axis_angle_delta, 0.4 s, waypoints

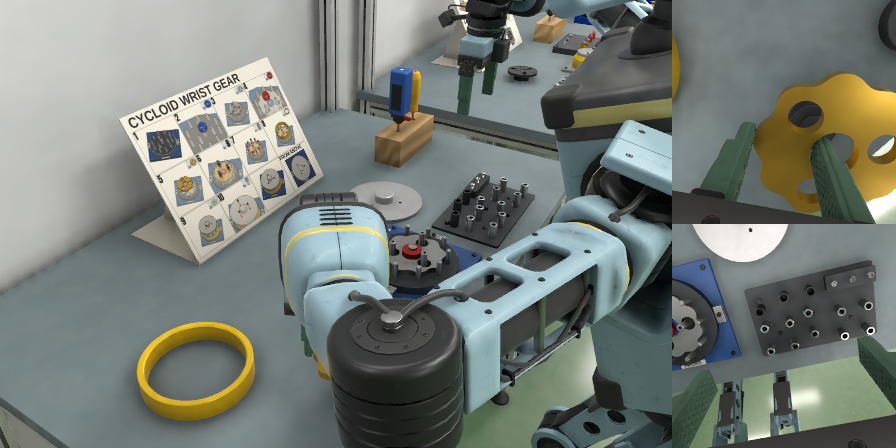R 383 -200 269, 0 0 -100, 0 -100 0, 110. L 354 350 91, 1 0 -100, -89 -45 -1, 44. Base. Camera 12 855 688, 46 -70 -54, -84 -54 0

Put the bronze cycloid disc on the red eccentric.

right position: 0.0 0.0 0.0
left position: 2.6 -14.8 0.7; rotation: -0.01 0.03 1.00 22.5; gripper: 3.4
base: 0.0 0.0 0.0
